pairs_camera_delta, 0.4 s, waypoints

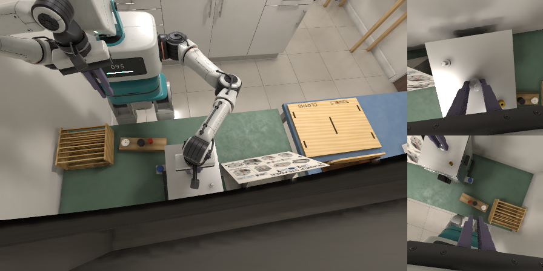R -319 -142 638, -2 45 89, -95 28 -16, 12. L -41 138 773, -8 38 92, -99 11 -13, 31. Base. Camera 1056, 8 -39 -92

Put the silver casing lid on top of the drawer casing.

R: position x=+0 y=+0 z=+0 | L: position x=+0 y=+1 z=+3 rotation rx=+0.0 ry=+0.1 rz=+0.1 grip=-31
